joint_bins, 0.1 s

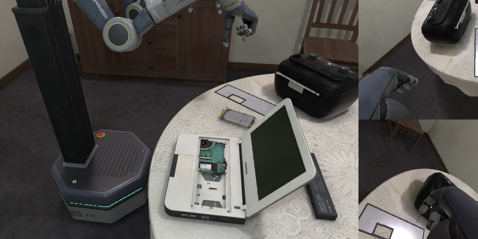R joints 16 53 -25 69 41 -86 -29, 622 -143 231, -1 -1 -100, 73 69 -1, 44, tips 15 6 122, 15 86 120, 6 43 74, -10 40 66, -21 39 60. L joints -12 33 -2 108 -8 -104 10, 508 116 255, 0 0 -100, -100 0 0, 96, tips 15 12 123, 21 -106 124, 4 -106 125, -13 -107 122, -28 -104 102. Torso joints 613. Camera 553 -1020 555, -10 80 -59, 99 13 0

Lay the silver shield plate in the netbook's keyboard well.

121 138 129 110 132 133 120 88 129 135 132 129 121 129 128 128 128 128 128 128 128 128 127 129 127 129 130 129 127 126 255 128 128 128 128 128 128 128 128 128 128 128 128 128 128 128 128
